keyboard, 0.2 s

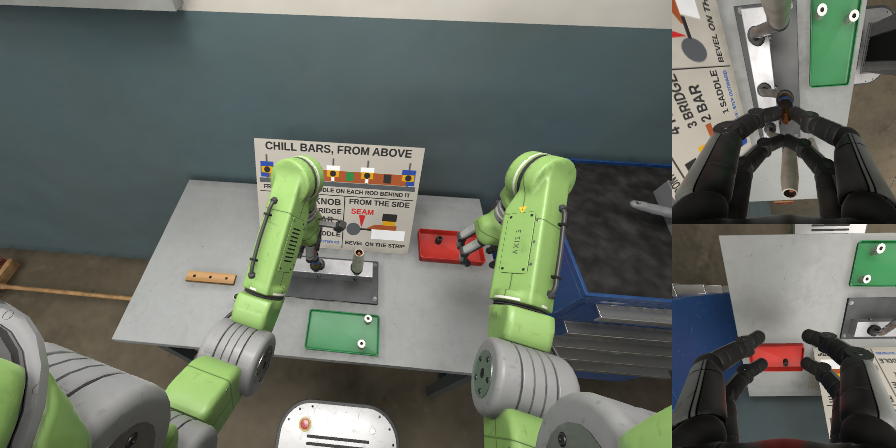R 324 614 341, 0 100 0, -100 0 8, 40, tips 18 -28 147, 18 28 147, -18 28 146, -18 -28 146. L -68 658 382, 0 100 0, -19 0 -98, 6, tips 19 12 145, 18 -9 145, -18 -4 145, -18 5 146. Base. Head 5 55. Camera 1638, 0 82 57, 100 0 0

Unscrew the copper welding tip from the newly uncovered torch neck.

L> a1 s2 q8 x6 thumb 0 -3 -3 index 0 4 -4 middle 0 3 -5 ring 0 -3 -5
